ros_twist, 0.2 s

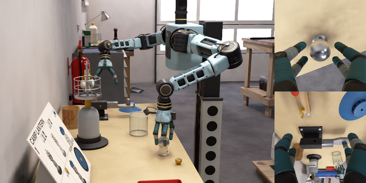R 461 -210 177, -1 42 -91, -100 -4 0, 112, tips 19 -66 131, 19 66 131, -19 66 131, -19 -66 131. L 191 496 68, 0 0 -100, -43 -90 0, 58, tips 19 37 131, 19 -37 131, -19 -37 131, -19 36 131. Base. Camera 369 1998 614, -4 -97 -22, -100 4 0

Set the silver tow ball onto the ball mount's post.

right_twist: {linear: {x: 0.000, y: 0.000, z: 0.000}, angular: {x: 0.00, y: 0.00, z: 0.00}}
right_gripper: {position: 0.112}
right_thumb: {thumb_x: 0.000, thumb_y: 0.000, thumb_z: 0.000}
right_index: {index_x: 0.000, index_y: 0.000, index_z: 0.000}
right_middle: {middle_x: 0.000, middle_y: 0.000, middle_z: 0.000}
right_ring: {ring_x: 0.000, ring_y: 0.000, ring_z: 0.000}
left_twist: {linear: {x: 0.002, y: 0.002, z: -0.026}, angular: {x: 0.00, y: 0.00, z: 0.00}}
left_gripper: {position: 0.058}
left_thumb: {thumb_x: 0.000, thumb_y: 0.000, thumb_z: 0.000}
left_index: {index_x: 0.000, index_y: 0.000, index_z: 0.000}
left_middle: {middle_x: 0.000, middle_y: 0.000, middle_z: 0.000}
left_ring: {ring_x: 0.000, ring_y: 0.000, ring_z: 0.000}
cmd_vel: {linear: {x: 0.000, y: 0.000}, angular: {z: 0.00}}
